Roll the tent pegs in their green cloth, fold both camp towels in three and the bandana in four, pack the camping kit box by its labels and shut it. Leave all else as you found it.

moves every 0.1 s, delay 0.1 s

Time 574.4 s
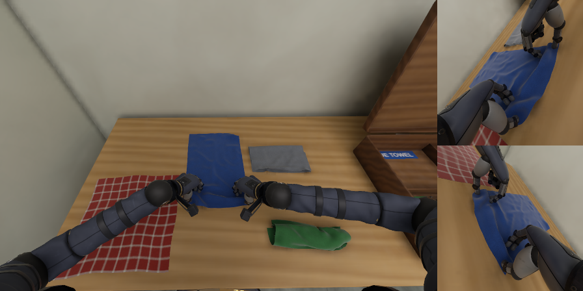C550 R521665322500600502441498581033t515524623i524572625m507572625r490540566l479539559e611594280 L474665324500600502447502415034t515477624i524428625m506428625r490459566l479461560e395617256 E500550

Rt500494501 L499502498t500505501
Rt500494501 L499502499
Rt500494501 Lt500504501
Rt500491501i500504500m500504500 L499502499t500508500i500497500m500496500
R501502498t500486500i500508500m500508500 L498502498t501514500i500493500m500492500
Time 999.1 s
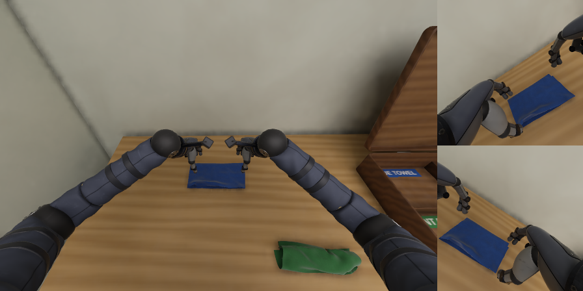C545 R519630359484599499495500600066t515506624i524587625m507587625r490541566l479539559e588609287 L478630359516599499495500400065t515493625i524413625m506413625r490460566l478461560e405604289 E500545

R496523526 L497523526501499500500
R497523525501499500500 L498522525
R497523524 L497522524
R497523524 L497522524501499500500
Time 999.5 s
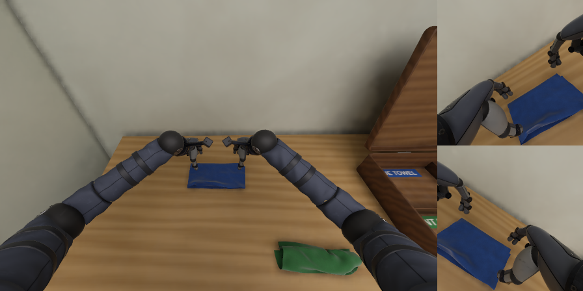C545 R517640370485599499493500600066t515506624i524587625m507587625r490541566l479539559e583610289 L476640370516599499496500400065t515493625i524413625m506413625r490460566l478461560e409605290 E500545

R497524524 L498523523
R498526520 L499525519
R499527514 L499527514
R500528510 L500528510
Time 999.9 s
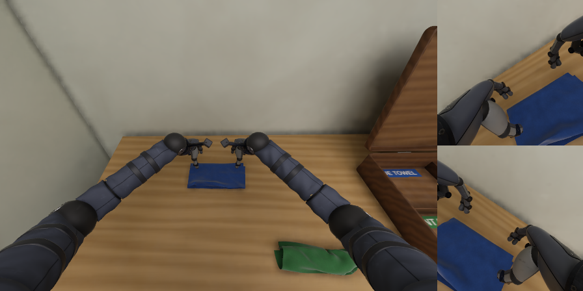C545 R517651378485599499493500600066t515506624i524587625m507587625r490541566l479539559e577610291 L476651378516599500496500400065t515493625i524413625m506413625r490460566l478461560e415607292 E500545

R500528509 L499528509
R500528506 L500529506e509504500
R500527502501500500500 L500527502e507504499
R500517500 L500516500
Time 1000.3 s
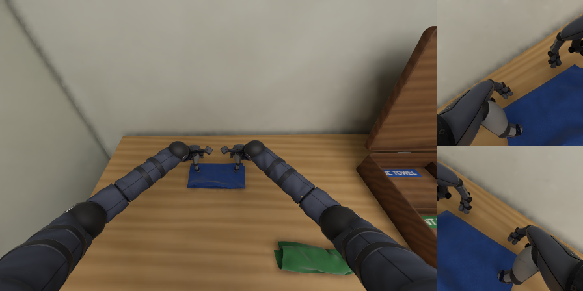C545 R516664381484599499493499600066t515506624i524587625m507587625r490541566l479539559e572612291 L476664381516599500496501400065t515493625i524413625m506413625r490460566l478461560e419609292 E500545

hold
hold
hold
hold
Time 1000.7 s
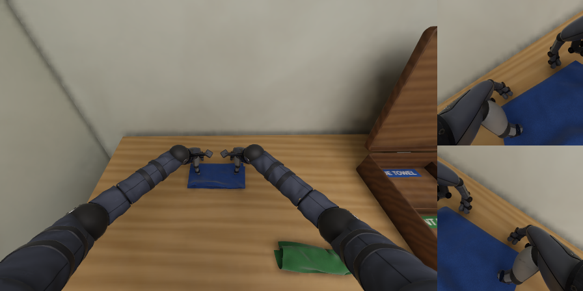C545 R516665381484599500493499600066t515506624i524587625m507587625r490541566l479539559e572613291 L476665381516599500496501400065t515493625i524413625m506413625r490460566l478461560e419609292 E500545

R500507500499500500500 L500507500499500500500
R500513500 L500513500
R500510500499500500500 L500511500499500500500
hold
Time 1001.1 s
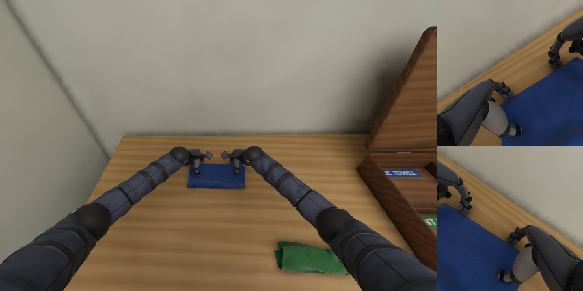C545 R516669381484599499493500600066t515506624i524587625m507587625r490541566l479539559e571613291 L476669381516599499496500400066t515494625i524413625m506413625r490460566l478461560e420610291 E500545

hold
R500502500
Rt500505500i500496500m500496500 Lt500497500i500504500m500504501
R500502497t500506500i500495500m500495500 L500501497i500505500m500505500
R500502495i500495500 L500502495t500497500
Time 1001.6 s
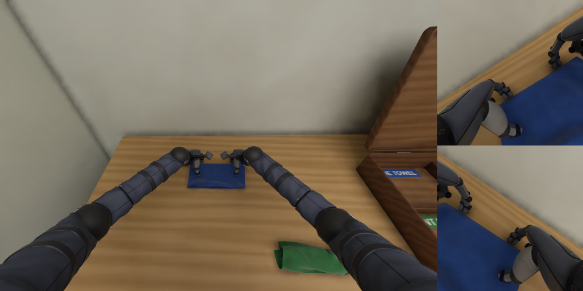C545 R516669381485599499493500600061t515509624i524584625m507585625r490541566l479539559e571613290 L476669381516599499496500400062t515492625i524416625m506415625r490460566l478461560e420610291 E500545

R501501496t500505500i500498500r500500499 L500502496t500497500i500502500
Rt500510500i500496500m499495500r500500497l500500498 Lt500499500
Rt501514498i499493499m499492499 Lt500494500i500504500m500504500r500500498l501500499
Rt500511499r500500497l501500497 Lt501488499i500507499m500507499r500500497l501500497
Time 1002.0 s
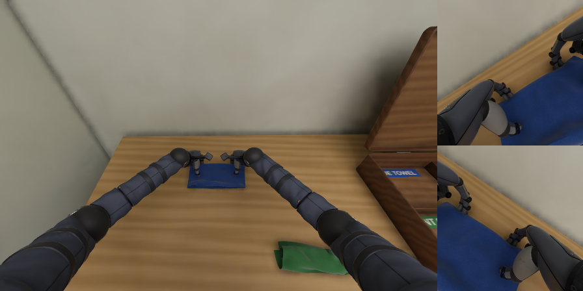C545 R517669380485599499493500600045t515519624i524579625m506579625r490541564l479539558e572614290 L476669380516599499496500400056t515489625i524419626m506418625r490460566l479461559e420610291 E500545

R500501500t500508499i500494500m500494500r500500497 Lt501486498i499508499m500508499r500500497
R500501498t500508499i500494500m500494500l501501497 L500501497t501486498i499508499m500508499r500500497l501500497
R500501496t500505500r500500497 L500501495t500489498i500508499m500508499r500500497
R500501496t500502500l500500498 Lt500495500i500506500m500506500r500500497l501500498
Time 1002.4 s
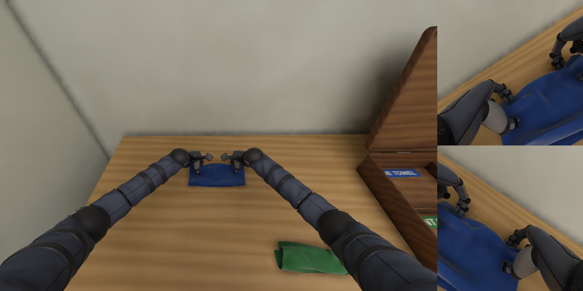C545 R517669379485599499493500600028t516529623i523571625m506572624r490541561l479540555e572614289 L476669378516599499496499400030t516474623i523429624m506428624r490460562l479461556e419611290 E500545

Rt500499500i500498500m500498500r500501497l500500498 L499500499t500499500r500500497l500500498
Rt500497501m500499501r500501498l500501499 Lt499501501m500502501l500500498
Rr500501500l500501500 Lt499502501r500499498l500499499
Rr500500502l500500502 Lt499502501r500499500
R501501497t499500500i500499500m500499500 L500501498t500502500m500500501r500499501l500500501
